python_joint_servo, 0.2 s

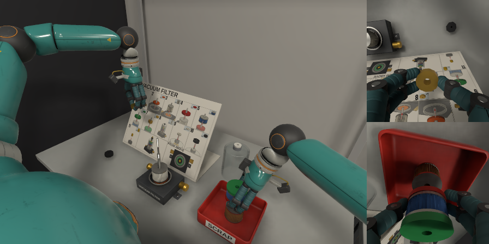R joints 76 80 -45 119 106 -80 -130, 422 -198 89, -4 35 -94, -99 -11 0, 50, tips 0 -36 145, 12 32 146, -12 31 146. L joints 146 70 -114 87 -56 87 111, 521 245 239, -1 0 -100, 29 96 0, 23, tips 0 21 145, 12 -20 146, -12 -19 146. Torso joints 427. Base. Camera 0 -261 563, 76 43 -50, 49 -87 0
right.servo_j([1.332, 1.405, -0.791, 2.072, 1.853, -1.397, -2.276])
right.gripper.move(0.050)
right.move_thumb(0.000, -0.036, 0.145)
right.move_index(0.012, 0.032, 0.146)
right.move_middle(-0.012, 0.031, 0.146)
left.servo_j([2.554, 1.214, -1.994, 1.525, -0.973, 1.523, 1.934])
left.gripper.move(0.023)
left.move_thumb(0.000, 0.021, 0.145)
left.move_index(0.012, -0.020, 0.146)
left.move_middle(-0.012, -0.019, 0.146)
torso.move(0.427)
base.move(0.000, 0.000, 0.000)

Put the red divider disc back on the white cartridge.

right.servo_j([1.421, 1.350, -0.779, 2.081, 1.868, -1.449, -2.161])
right.gripper.move(0.035)
right.move_thumb(0.000, -0.026, 0.144)
right.move_index(0.012, 0.025, 0.145)
right.move_middle(-0.012, 0.024, 0.145)
left.gripper.move(0.008)
left.move_thumb(0.000, 0.006, 0.139)
left.move_index(0.012, -0.006, 0.141)
left.move_middle(-0.012, -0.008, 0.142)
